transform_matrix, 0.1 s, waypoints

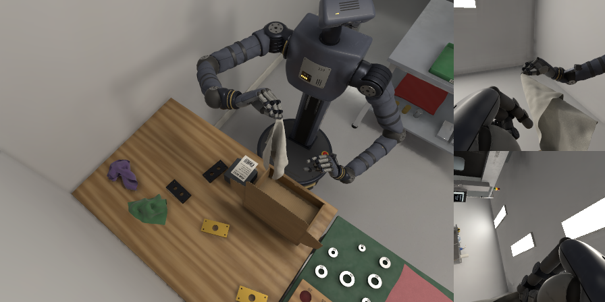R 525 36 591, 24 95 -18, -67 29 68, 0, tips 12 43 124, 20 48 125, 4 49 127, -13 47 121, -27 49 110. L 453 172 242, 70 -71 9, 20 8 -98, 22, tips 15 -21 124, 15 -72 125, 6 -44 75, -10 -40 66, -21 -39 60. Base. Camera 1016 226 1386, -34 -29 -89, -56 82 -5
right matrix: -0.705 -0.667 0.239 0.525 0.046 0.293 0.955 0.036 -0.707 0.685 -0.176 0.591; gripper: 0.000; thumb: 0.012 0.043 0.124; index: 0.020 0.048 0.125; middle: 0.004 0.049 0.127; ring: -0.013 0.047 0.121; little: -0.027 0.049 0.110
left matrix: -0.686 0.203 0.698 0.453 -0.700 0.078 -0.710 0.172 -0.198 -0.976 0.088 0.242; gripper: 0.022; thumb: 0.015 -0.021 0.124; index: 0.015 -0.072 0.125; middle: 0.006 -0.044 0.075; ring: -0.010 -0.040 0.066; little: -0.021 -0.039 0.060
base: 0.000 0.000 0.000

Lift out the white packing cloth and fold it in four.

right matrix: -0.716 -0.657 0.236 0.525 0.049 0.289 0.956 0.037 -0.696 0.696 -0.175 0.591; thumb: 0.017 0.060 0.117; index: 0.020 0.038 0.122; middle: 0.005 0.041 0.122
left matrix: -0.695 0.094 0.713 0.456 -0.717 -0.015 -0.697 0.174 -0.055 -0.995 0.078 0.239; index: 0.015 -0.073 0.125; middle: 0.006 -0.044 0.074; little: -0.021 -0.039 0.059
